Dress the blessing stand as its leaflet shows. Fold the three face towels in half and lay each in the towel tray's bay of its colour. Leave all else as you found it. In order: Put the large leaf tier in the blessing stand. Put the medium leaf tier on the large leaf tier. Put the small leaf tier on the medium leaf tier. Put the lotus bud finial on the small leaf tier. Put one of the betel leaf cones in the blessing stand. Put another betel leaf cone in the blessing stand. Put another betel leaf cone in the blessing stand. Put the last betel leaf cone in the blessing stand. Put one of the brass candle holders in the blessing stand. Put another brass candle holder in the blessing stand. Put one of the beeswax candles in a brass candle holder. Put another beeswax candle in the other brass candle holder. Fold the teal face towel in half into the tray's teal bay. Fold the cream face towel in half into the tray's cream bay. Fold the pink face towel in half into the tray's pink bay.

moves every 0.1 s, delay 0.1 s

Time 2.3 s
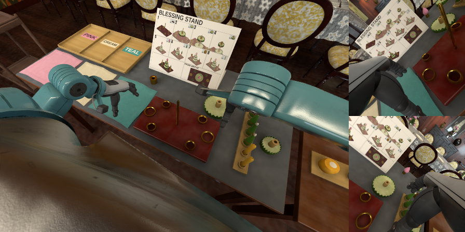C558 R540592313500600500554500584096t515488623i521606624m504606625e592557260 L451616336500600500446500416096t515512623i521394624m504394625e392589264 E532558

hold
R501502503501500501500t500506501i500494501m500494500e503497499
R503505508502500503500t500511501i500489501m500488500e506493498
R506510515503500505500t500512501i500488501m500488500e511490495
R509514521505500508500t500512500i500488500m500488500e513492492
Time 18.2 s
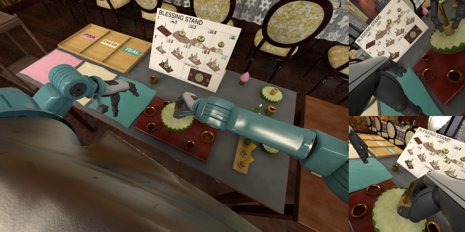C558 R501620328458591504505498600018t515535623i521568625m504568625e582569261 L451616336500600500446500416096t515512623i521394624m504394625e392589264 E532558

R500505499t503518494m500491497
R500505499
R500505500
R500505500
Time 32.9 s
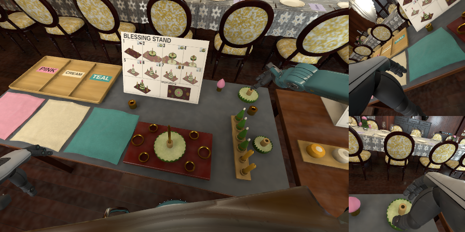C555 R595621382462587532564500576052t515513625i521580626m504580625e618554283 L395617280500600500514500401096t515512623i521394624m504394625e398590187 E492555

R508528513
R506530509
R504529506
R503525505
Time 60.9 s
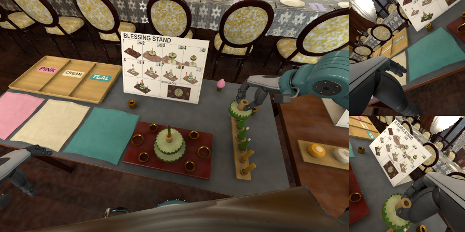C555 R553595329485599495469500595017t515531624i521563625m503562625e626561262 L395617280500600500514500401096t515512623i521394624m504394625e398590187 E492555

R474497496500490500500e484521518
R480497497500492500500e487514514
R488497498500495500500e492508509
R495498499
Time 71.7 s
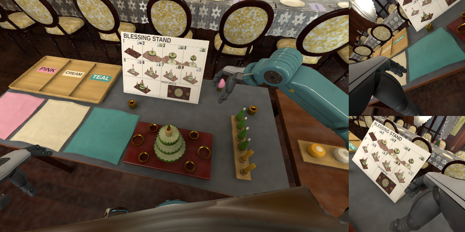C555 R540601350466594498494500600070t515504625i521589626m504589626e610576279 L395617280500600500514500401096t515512623i521394624m504394625e398590187 E492555

R521512538501516503500
R519513540502516503500
R517513540502516502500
R516513540502515502500
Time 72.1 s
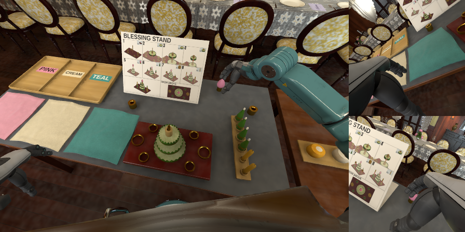C555 R549606367461592507517500598070t515504625i521589626m504589626e606578282 L395617280500600500514500401096t515512623i521394624m504394625e398590187 E492555

R516513541501515503500
R516514541501516503500
R515514539502516503500e473506517
R513515536502515502500
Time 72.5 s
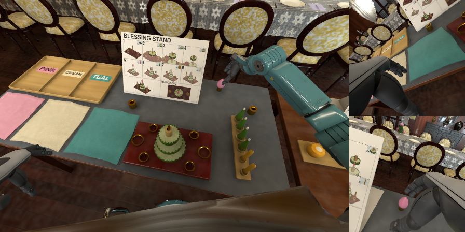C555 R556611385460590517539500592070t515504625i521589626m504589626e598580288 L395617280500600500514500401096t515512623i521394624m504394625e398590187 E492555

R511520531502513502500
R508526526501510501500
R505535519501506500500
R502541513
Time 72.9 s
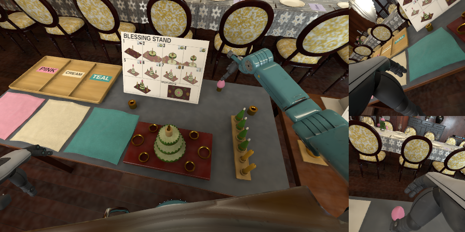C555 R562620398461588525555501583070t515504625i521589626m504589626e587581295 L395617280500600500514500401096t515512623i521394624m504394625e398590187 E492555

R500541507
R499536504
R499527502
R499518501
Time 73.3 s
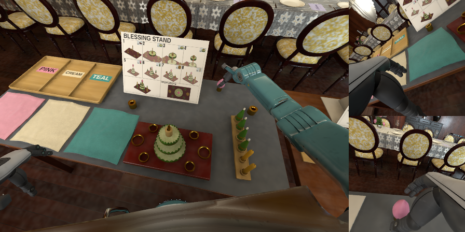C555 R563637402462588527557500582070t515504625i521589626m504589626e579582298 L395617280500600500514500401096t515512623i521394624m504394625e398590187 E492555

R499509501
hold
R500500500
hold
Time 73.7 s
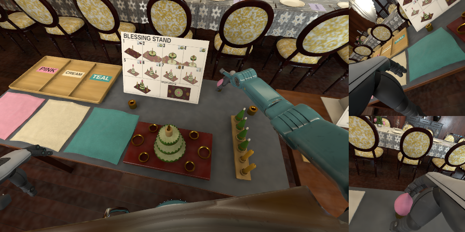C555 R562642403462588527557500582070t515504625i521589626m504589626e576582299 L395617280500600500514500401096t515512623i521394624m504394625e398590187 E492555

hold
Rt500504500i500497500m500495500
hold
Ri500496500m500495500
Rt500503500i500496500m500495500
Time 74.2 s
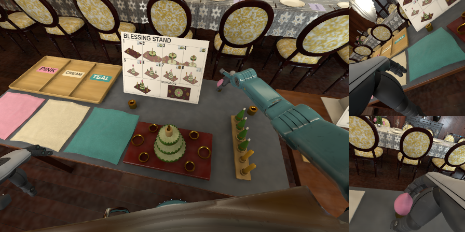C555 R562642402462588527557500582065t515507625i521587626m504586626e577582299 L395617280500600500514500401096t515512623i521394624m504394625e398590187 E492555

Rt500503500i500496500m500495500
Rt500503500i500496500m500495500
Rt500504500i500496500m500494500
Ri500496500m500494500
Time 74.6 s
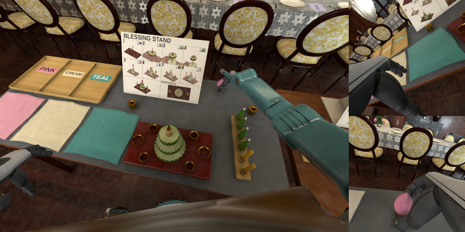C555 R562642402462588527557500582057t515510625i521582626m504580626e577582299 L395617280500600500514500401096t515512623i521394624m504394625e398590187 E492555

Rt500504500i500495500m500494500
Rt500504500i500495500m500494500
Rt500504500i500494500m500494500
Rt500505500i500494500m500494500
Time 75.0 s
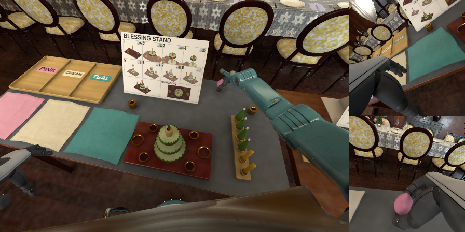C555 R562642402462588527557500582046t515514625i521577626m504573626e577582299 L395617280500600500514500401096t515512623i521394624m504394625e398590187 E492555

Rt500505500i500494500m500494500
Rt500505500i500494500m500494500
Rt500500499i500494499m500499499
Rt500505499i500497499m500498499
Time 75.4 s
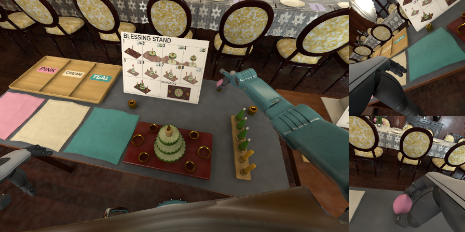C555 R562642402462588527557500582036t515518625i521570626m504567626e577582299 L395617280500600500514500401096t515512623i521394624m504394625e398590187 E492555

Rt501512498i500495498m500497498
Rt501517497i500493498m500495498
Rt501513498i500493499m500496499
hold
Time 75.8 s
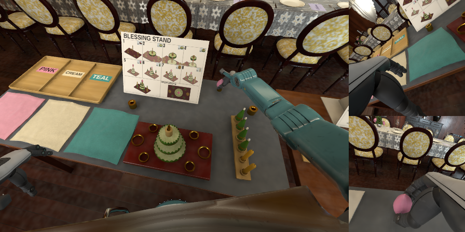C555 R562642402462588527557500582034t515519624i521569625m504566625e577582299 L395617280500600500514500401096t515512623i521394624m504394625e398590187 E492555

hold
Ri499492498m501495498
hold
R500499500
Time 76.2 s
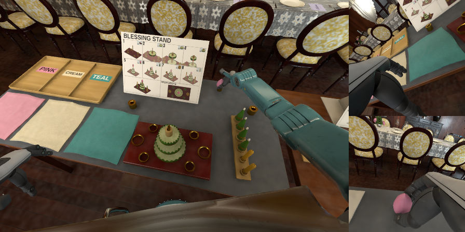C555 R562642402462588527557500582033t515519624i522569626m504566626e577582299 L395617280500600500514500401096t515512623i521394624m504394625e398590187 E492555

R500492499
R500484498
R499473497e513502494
R498464495e515501493
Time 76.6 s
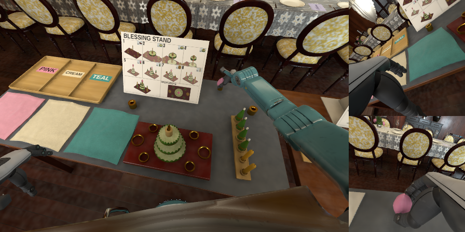C555 R562638402462589527557499582033t515519624i521569625m504566625e579582298 L395617280500600500514500401096t515512623i521394624m504394625e398590187 E492555

R496460490
R494460485500499501500t501514498
R491466479500494501500t501515498i499491498
R489473473499489500500t502517497i499490497m500495498
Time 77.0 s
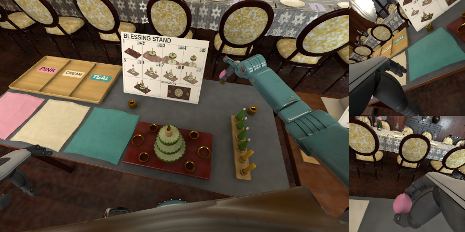C555 R561622398462588527557499582033t515519624i521569625m504566625e586583294 L395617280500600500514500401096t515512623i521394624m504394625e398590187 E492555

R486479467499487500500
R484482463499486501500
R483484461499486501500e522500481
R483484461499486500500
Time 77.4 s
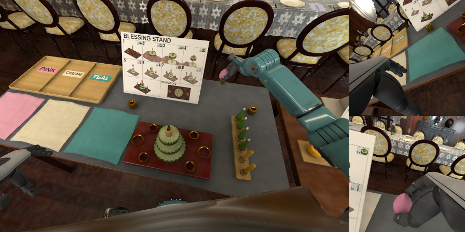C555 R555612385458588520542500591033t515519624i521569625m504565625e597582287 L395617280500600500514500401096t515512623i521394624m504394625e398590187 E492555

R482484462500487500500
R482483462500487501500
R481484461499486501500
R480484462499486501500
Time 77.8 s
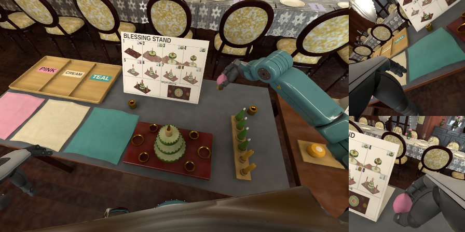C555 R548605368455588512525499597033t515519624i521569625m504565625e605581280 L395617280500600500514500401096t515512623i521394624m504394625e398590187 E492555

R478485464499485501500
R476485465499485501500
R473486466499486500500e502499499
R471487467499488500500
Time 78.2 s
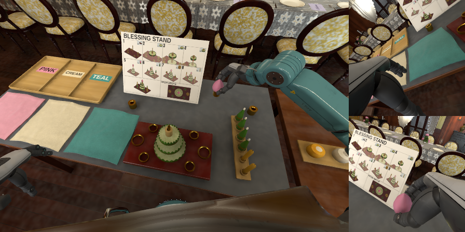C555 R538599352453588502504500600033t515519624i521569625m504565625e611577277 L395617280500600500514500401096t515512623i521394624m504394625e398590187 E492555

R469488469499488500500
R467489470499487501500t500517497m500495499
R466489472500487501500
R465489473500487500500
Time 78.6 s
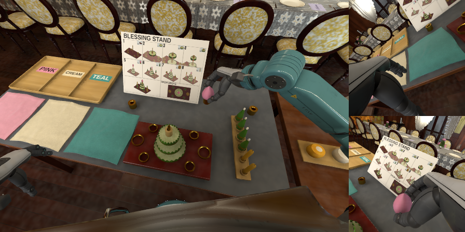C555 R526594338453588493486500599033t515519624i521569625m504565625e609578279 L395617280500600500514500401096t515512623i521394624m504394625e398590187 E492555

R464490473500487500500t501515497m501496499
R464490473500487500500t501513497i500491498
R466492474499488500500t501515497i500490498
R467494475499489500500t501513497i500492498e475508515
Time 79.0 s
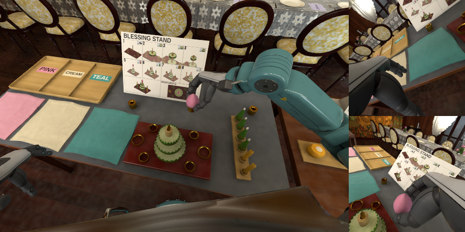C555 R511589326456588485468500595033t515519624i521569625m504566626e601580286 L395617280500600500514500401096t515512623i521394624m504394625e398590187 E492555

R469497477500491501500t501511498e474510511
R472499479500493501500
R478500484500495500500
R485500490500496500500t501512498
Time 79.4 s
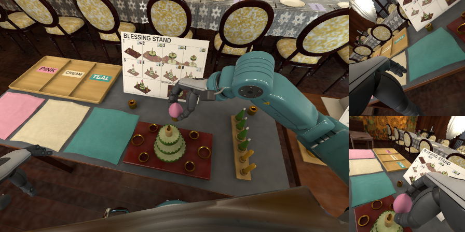C555 R498588316458588479456500590033t515519624i521569625m504566626e591584291 L395617280500600500514500401096t515512623i521394624m504394625e398590187 E492555

R493500495
hold
hold
R500500500
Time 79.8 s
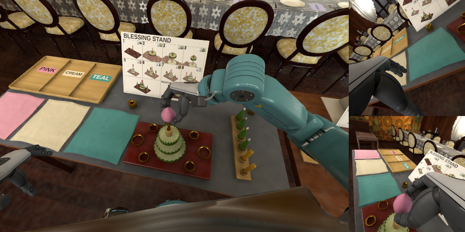C555 R494588313459588477452500588033t515519624i521569625m504566626e587584292 L395617280500600500514500401096t515512623i521394624m504394625e398590187 E492555

hold
R500501500499500500500
R500502501498500500500
R500504502497500500500
R499505502496500500500
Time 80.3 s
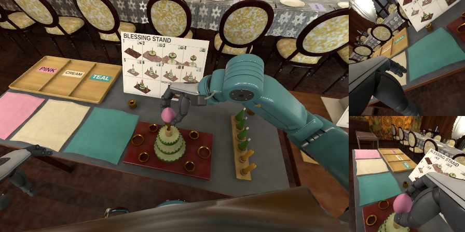C555 R494588313459588476452502588033t515519624i521569625m504566626e587584292 L395617280500600500514500401096t515512623i521394624m504394625e398590187 E492555

R500505502496500500500
R500505501496500500500
R500506501497500500500
R500506502498500500500
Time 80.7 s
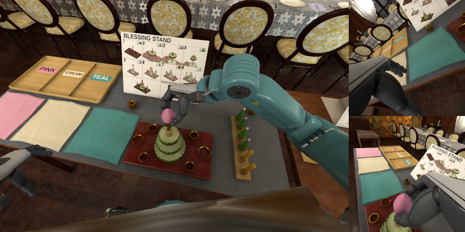C555 R494591314459586471452507588033t515519624i521569625m504566626e587585292 L395617280500600500514500401096t515512623i521394624m504394625e398590187 E492555

R500506501498500500500
R500506500
R500506500
R500506500
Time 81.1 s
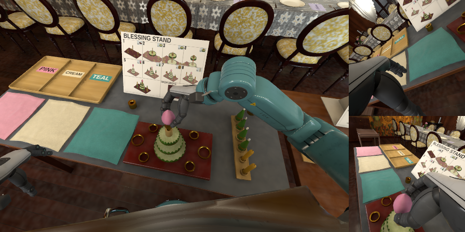C555 R493593314459585469452509587033t515519624i521569625m504566626e587586291 L395617280500600500514500401096t515512623i521394624m504394625e398590187 E492555

R500506500
R500506500
R500505500
R500505500
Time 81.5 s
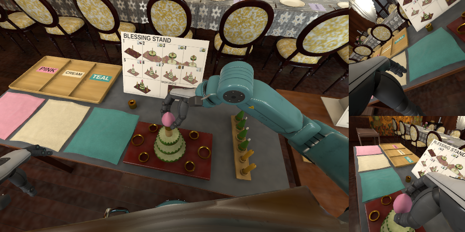C555 R493596314459585469452509588033t515519624i521569625m504566626e588587290 L395617280500600500514500401096t515512623i521394624m504394625e398590187 E492555

R500506500t502512498
R500506500
R500506500
R500506500
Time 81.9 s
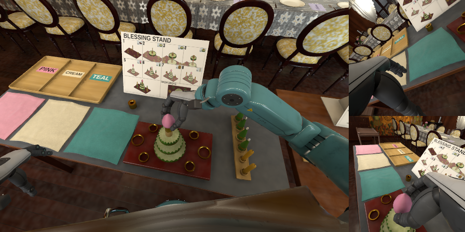C555 R493598314459585469452509588033t516519624i521569625m504565626e588587289 L395617280500600500514500401096t515512623i521394624m504394625e398590187 E492555

R500505500
R500504500
R500504500t501514498
Rt501515497i499491498
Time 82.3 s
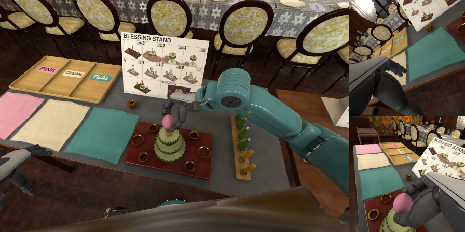C555 R493600314458585469452509587032t516519624i521568625m505564625e589588288 L395617280500600500514500401096t515512623i521394624m504394625e398590187 E492555

Rt501517497i499490498
R500500500m500497499
Rt500516497
hold
hold
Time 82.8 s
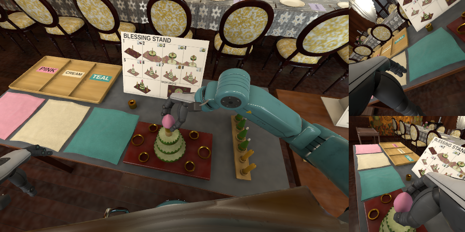C555 R493600314458585469452509587031t516520624i521569625m504564625e589588288 L395617280500600500514500401096t515512623i521394624m504394625e398590187 E492555

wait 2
Rt500513498i500490498
Rt500505499i500496499m500499499
Rt500499500i500501500m500501500
Rt500499500
Rt500499500i500502500m500502500
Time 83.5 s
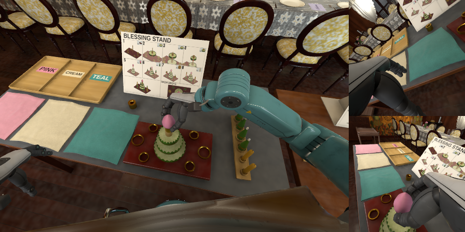C555 R493600314459585469452509588034t516519624i521570626m504565625e589588288 L395617280500600500514500401096t515512623i521394624m504394625e398590187 E492555

Rt500498500i500502500m500503500
Rt500496500i500505500m500505500
Rt500491500i500510500m500515500
Rt500487500i500514500m500518500
Rt500491500
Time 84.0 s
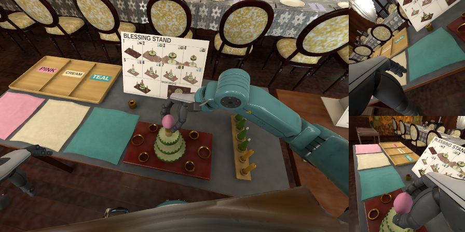C555 R493600314459585469452509588045t516514624i521576626m504572626e589588288 L395617280500600500514500401096t515512623i521394624m504394625e398590187 E492555

Rt500497500
hold
Rm500501500
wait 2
R506498504
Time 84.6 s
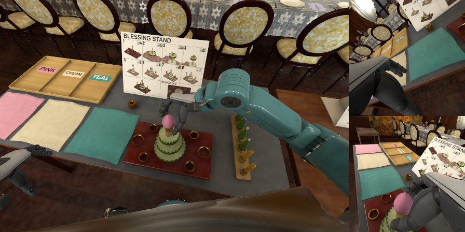C555 R493600314459585469452509588065t516507624i521587626m504586625e589588288 L395617280500600500514500401096t515512623i521394624m504394625e398590187 E492555

R513495508
R521492512
R527491516
R532491519
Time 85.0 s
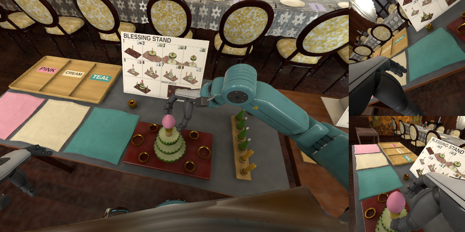C555 R498598317459585469452509587065t516507624i521587626m504586625e593585287 L395617280500600500514500401096t515512623i521394624m504394625e398590187 E492555

R535493519501500499500
R537497518502501498500
R537501517503501497500
R537506515504501495500
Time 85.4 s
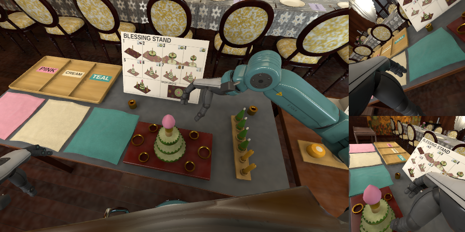C555 R513595325459586470453508588065t516507624i521587626m504586625e604578284 L395617280500600500514500401096t515512623i521394624m504394625e398590187 E492555

R535509513504501495500
R522506508502501497500
R508502503
hold
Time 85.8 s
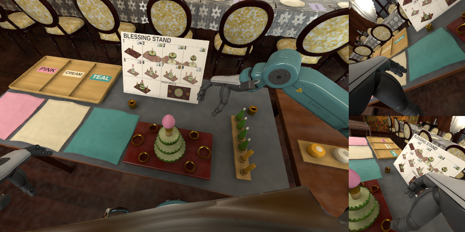C555 R526598330464590475455507589065t516507624i521587626m504586625e612573279 L395617280500600500514500401096t515512623i521394624m504394625e398590187 E492555

hold
hold
R505502502501500499500t500505500i500496500m500495500
R511504505501500498500
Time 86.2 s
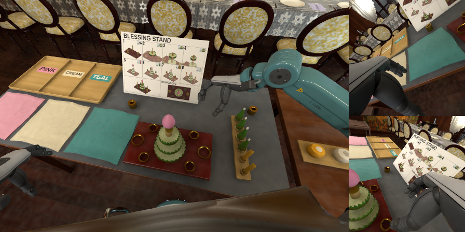C555 R527598330464590475455507589065t516507624i521586626m504586625e612573279 L395617280500600500514500401096t515512623i521394624m504394625e398590187 E492555

R520505507502501497500t500505500i500496500m500495500e508496492
R526506509503501497500t499504500i500495500m500495500
R530508511503501496500t499504500i500495500
R531509512503501496500t500501500i500499500m500499500
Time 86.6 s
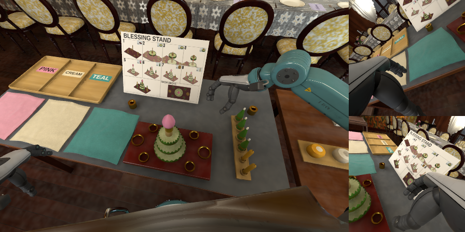C555 R536600334468592478456506590052t515513624i521580626m504579625e615571276 L395617280500600500514500401096t515512623i521394624m504394625e398590187 E492555

R532510512504501496500t500507499i500496499m500498499
R533509513504501495500t500501500i500499500m500499500
R533509513504502495500t500506500i500495500m500497500
R532509512503502496500t500499500i500501500m500500501
